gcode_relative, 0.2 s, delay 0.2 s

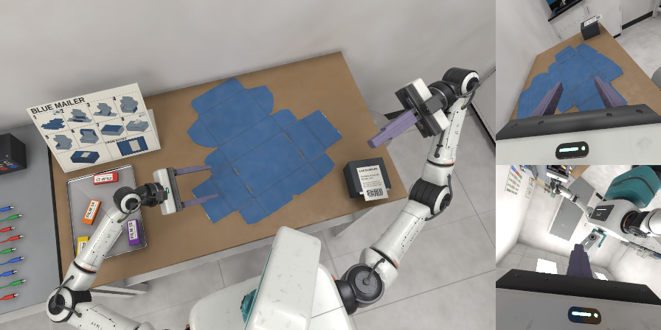R 330 -346 454, -28 96 -8, -90 -29 -33, 0. L 472 32 123, 9 -88 -47, -95 6 -29, 80. Base. Camera 97 40 1181, 35 -12 -93, -31 -95 1

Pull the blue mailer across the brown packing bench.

T1 G91 G1 X24.6 Y4.6 Z-51.5 A-7.8 B2.5 C-1.9 S0.0
T2 G91 G1 X1.9 Y-10.0 Z-7.8 A6.8 B4.6 C1.8 S80.4
